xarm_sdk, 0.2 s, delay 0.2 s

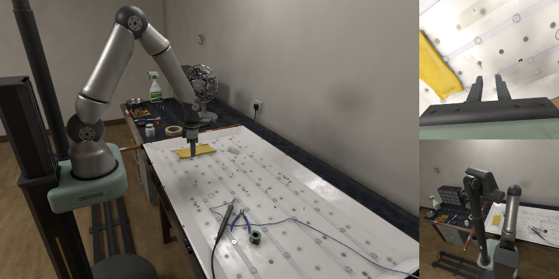R 438 27 141, 0 0 -100, -38 -93 0, 25. Base. Camera 101 -886 677, 37 82 -44, 91 -41 0
arm.set_servo_cartesian([438.2, 27.1, 140.9, -179.7, -0.1, -22.3])
arm.set_gripper_position(194)
base.move(0.0, 0.0, 0.0)

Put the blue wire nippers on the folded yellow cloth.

arm.set_servo_cartesian([447.7, -52.7, 142.0, -180.0, 0.0, -4.8])
arm.set_gripper_position(240)
base.move(0.0, 0.1, 0.0)
